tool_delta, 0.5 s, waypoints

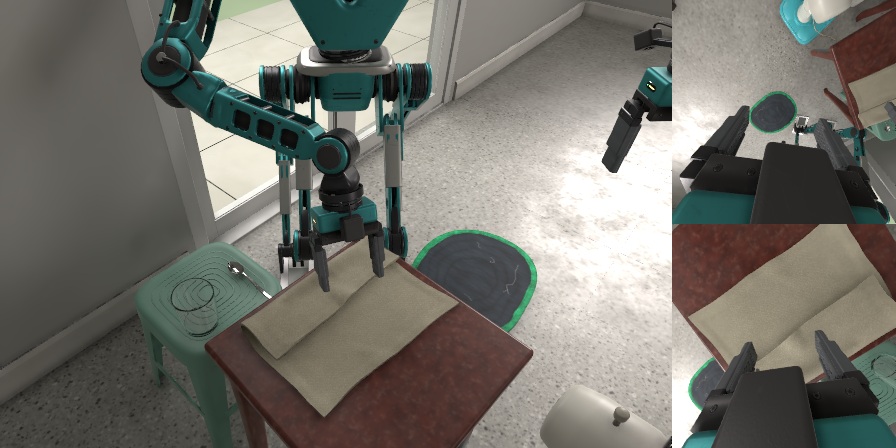R 27 589 514, 13 92 -37, -94 0 -33, 84. L 432 371 535, 0 100 0, -100 0 -5, 94. Camera 1146, 0 68 73, 100 0 0

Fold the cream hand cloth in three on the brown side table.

R546335501496538507444 L500500500
